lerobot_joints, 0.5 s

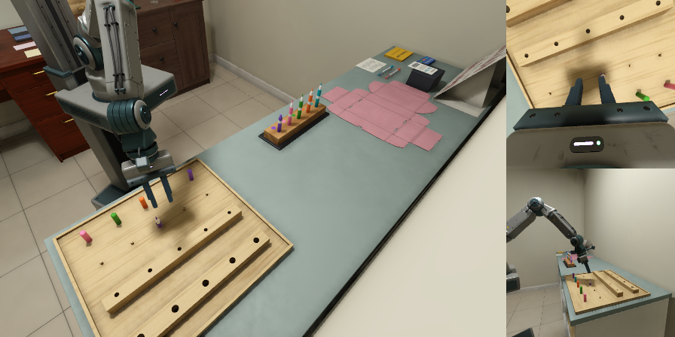R joints 10 40 -30 103 41 26 -31, 559 -316 103, 28 -20 -94, -57 -82 0, 28. Torso joints 517. Camera 942 -566 657, -30 61 -73, 89 46 2
{"j1.pos": 9.7, "j2.pos": 39.9, "j3.pos": -30.1, "j4.pos": 102.6, "j5.pos": 41.4, "j6.pos": 26.4, "j7.pos": -30.6, "grip.pos": 26, "t1.pos": 517.1}

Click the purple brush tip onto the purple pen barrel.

{"j1.pos": 15.9, "j2.pos": 42.7, "j3.pos": -26.2, "j4.pos": 101.3, "j5.pos": 43.5, "j6.pos": 24.2, "j7.pos": -35.3, "grip.pos": 26, "t1.pos": 517.1}
